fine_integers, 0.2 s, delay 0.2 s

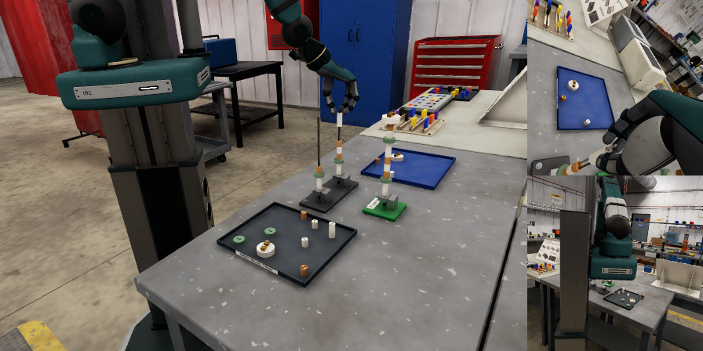R -28 548 239, 0 0 -100, -13 99 0, 13, tips 15 31 124, 22 59 125, 4 59 125. Base. Camera 882 347 473, -91 -2 -42, 1 100 -8
-2839,54808,23902,2013,-31318,-58,1264,1511,3146,12425,2153,5878,12529,424,5942,12549,0,0,0

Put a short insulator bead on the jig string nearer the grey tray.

-2834,54805,23905,2027,-31304,-56,3105,1514,2296,12411,2153,6936,12530,424,7054,12550,4,0,-1
